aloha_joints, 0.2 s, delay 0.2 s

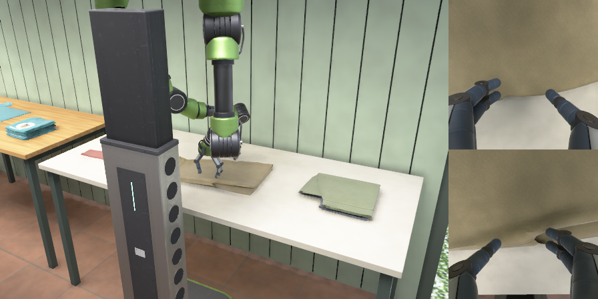R joints -30 -19 104 38 -69 108, 293 -24 59, 0 0 -100, 6 -100 0, 72, tips 0 -45 146, 12 44 147, -12 44 147. L joints -35 25 52 -31 -103 -51, 503 -10 58, 0 0 -100, -7 100 0, 72, tips 0 45 145, 12 -44 147, -12 -44 147. Torso joints 775. Base. Camera -1086 -861 856, 81 44 -39, 47 -88 -2
[-0.613, 0.445, 0.905, -0.537, -1.797, -0.892, 0.57, 0.000, 0.045, 0.145, 0.012, -0.044, 0.147, -0.012, -0.044, 0.147, -0.531, -0.333, 1.819, 0.658, -1.211, 1.886, 0.57, 0.000, -0.045, 0.146, 0.012, 0.044, 0.147, -0.012, 0.044, 0.147, 0.775, 0.000, 0.000, 0.000]

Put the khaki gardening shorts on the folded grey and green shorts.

[-0.615, 0.457, 0.849, -0.531, -1.761, -0.868, 0.58, 0.000, 0.046, 0.145, 0.012, -0.044, 0.146, -0.012, -0.044, 0.147, -0.524, -0.322, 1.776, 0.668, -1.190, 1.858, 0.57, 0.000, -0.045, 0.146, 0.012, 0.044, 0.147, -0.012, 0.044, 0.147, 0.775, 0.000, 0.000, 0.000]
